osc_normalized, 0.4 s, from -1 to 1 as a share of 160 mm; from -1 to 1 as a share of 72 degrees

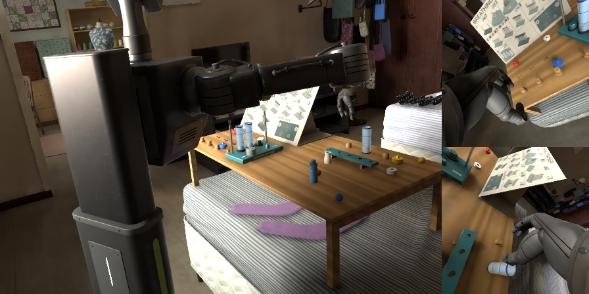R 649 -350 360, 9 -11 -99, 77 64 0, 47, tips 13 9 105, 20 69 105, 5 69 105, -9 34 55, -18 33 50. L 541 276 351, 0 0 -100, -94 34 0, 24, tips 13 -14 90, 13 -64 91, 5 -37 62, -8 -34 56, -18 -33 50. Base. Camera -618 -662 698, 79 53 -31, 53 -84 -10

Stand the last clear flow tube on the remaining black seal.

[0.053, -0.213, -0.087, -0.002, -0.002, 0.013, -0.17, 0.000, 0.000, 0.000, 0.000, 0.000, 0.000, 0.000, 0.000, 0.000, 0.000, 0.000, 0.000, 0.000, 0.000, 0.000, 0.000, -0.002, 0.000, 0.000, 0.000, 0.000, 0.41, 0.000, 0.000, 0.000, 0.000, 0.000, 0.000, 0.000, 0.000, 0.000, 0.000, 0.000, 0.000, 0.000, 0.000, 0.000, 0.000, 0.000, 0.000]
